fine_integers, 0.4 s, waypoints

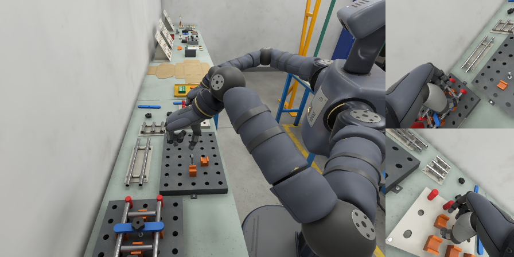R 636 -197 930, 0 0 -100, 94 33 0, 23, tips 15 20 124, 15 74 125, 7 43 74, -10 40 66, -21 39 59. L 503 345 1135, 0 0 -100, -100 0 0, 17, tips 15 -25 125, 15 -69 125, 7 -43 75, -10 -40 66, -22 -39 60. Base. Camera 345 775 1504, 24 -79 -57, -95 -30 1
63590,-19679,92993,-18119,-25650,-22,2342,1460,2024,12423,1530,7386,12519,666,4346,7369,-967,4026,6580,-2139,3923,5943,50276,34454,113534,22211,-22215,-1,1654,1522,-2470,12461,1544,-6914,12545,661,-4333,7462,-1005,-3995,6608,-2166,-3909,5987,0,0,0

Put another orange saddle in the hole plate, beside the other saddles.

63595,-19743,91482,-18009,-25692,71,2332,1472,2051,12425,1532,7389,12518,666,4366,7345,-968,4026,6585,-2109,3882,5889,50255,34485,113533,22210,-22224,7,1633,1523,-2431,12493,1545,-6946,12581,658,-4332,7469,-1008,-4000,6686,-2130,-3913,6022,0,0,0
